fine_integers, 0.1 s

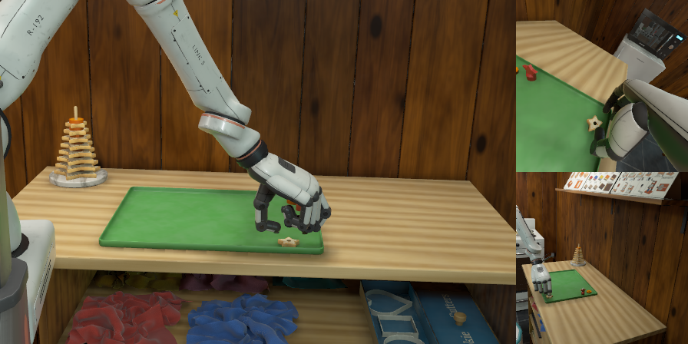R 346 -555 33, 14 -3 -99, -18 -98 1, 22, tips 24 37 155, 24 98 156, 9 62 105, -14 57 94, -30 55 84. Base. Camera -947 -254 573, 94 -17 -29, -17 -99 3
34645,-55532,3258,31014,-2844,2202,2183,2368,3685,15453,2366,9792,15625,910,6204,10494,-1449,5698,9357,-3020,5542,8428,0,0,0

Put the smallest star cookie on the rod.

34641,-55423,933,30936,-2835,2659,2140,2332,3703,15425,2367,9588,15582,912,6203,10436,-1434,5706,9257,-2992,5564,8381,-23,-1,1
